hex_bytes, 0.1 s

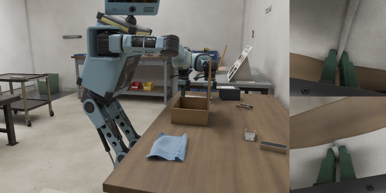R 247 364 1513, 0 100 0, 37 0 93, 8. L 399 364 1453, 0 100 1, 36 -1 93, 8. Base. Camera 378, 0 23 97, 100 1 0

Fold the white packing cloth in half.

8068007F9800800800EC1800800800800800800EDE800800800
